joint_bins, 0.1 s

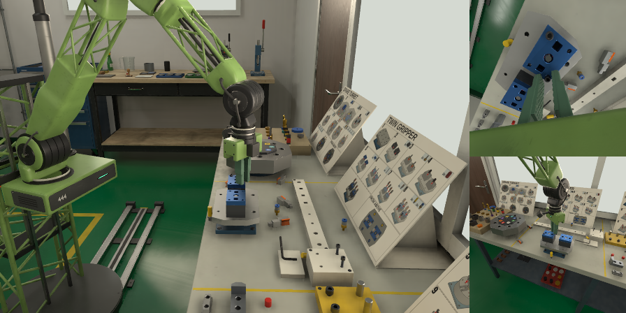R joints 1 34 103 -1 43 -162, 833 -14 109, 0 -1 -100, 32 95 -1, 16. Torso joints 580. Camera 1154 -875 535, -35 87 -35, 93 37 0

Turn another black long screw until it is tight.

128 128 128 128 128 160 0 128
